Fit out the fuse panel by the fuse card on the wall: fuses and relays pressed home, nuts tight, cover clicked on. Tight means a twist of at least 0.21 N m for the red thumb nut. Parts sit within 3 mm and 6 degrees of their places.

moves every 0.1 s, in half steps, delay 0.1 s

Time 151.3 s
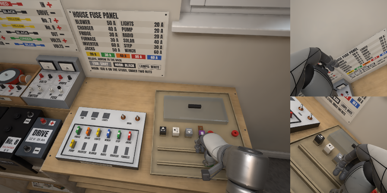C549 R548655308501600499488501599027t515529634i526573635m507572636r489544571e604571218 L440524359500600500497500400104t509510633i525388635m507387635r489387631e369520300

R563502488500518500500
R557506488500516498500
R551522489500516498500e501502489
R541540490500514500500
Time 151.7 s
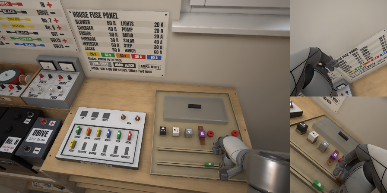C549 R562655306501600499501501600027t515529634i526573635m507572636r489544571e606566212 L440524359500600500497500400104t509510633i525388635m507387635r489387631e369520300

R525544494500510500500
R511540495
R501530498
R498524499
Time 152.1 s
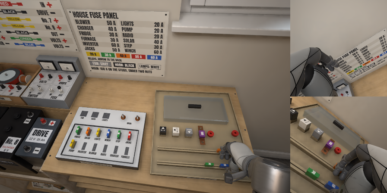C549 R569664305501600499508501600027t515529634i526573635m507572636r489544571e605571210 L440524359500600500497500400104t509510633i525388635m507387635r489387631e369520300

R500516498
R499510496
hold
hold
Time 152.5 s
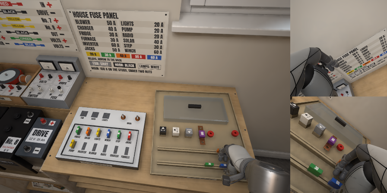C549 R569669305501600499508501600027t515529634i526573635m507572636r489544571e604575210 L439524359500600500497500400104t509510633i525388635m507387635r489387631e369521300

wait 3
R498496499
R496496499
hold
R498498499
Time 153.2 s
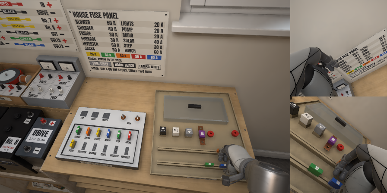C549 R569668305501600499508501600027t515529634i526573635m507572636r489544571e604575210 L440524359500600500497500400104t509510633i525388635m507387635r489387631e369521300

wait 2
R500500498502502500500t501503500i500496500m500496500
Ri500499500m500498500
R500500498t501508498i499496499m500496498r500500498
Rt500501500i500498500m500497500r500499500
